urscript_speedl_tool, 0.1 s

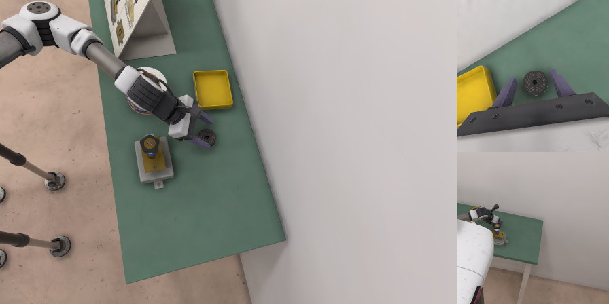R 50 768 350, 70 71 -8, -11 0 -99, 68. Camera 805, 14 92 35, 99 -15 0

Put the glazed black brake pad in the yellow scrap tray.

speedl(in_tool([-0.031, 0.005, 0.033, 0.00, 0.00, 0.00]), a=5)
rq_move(98)
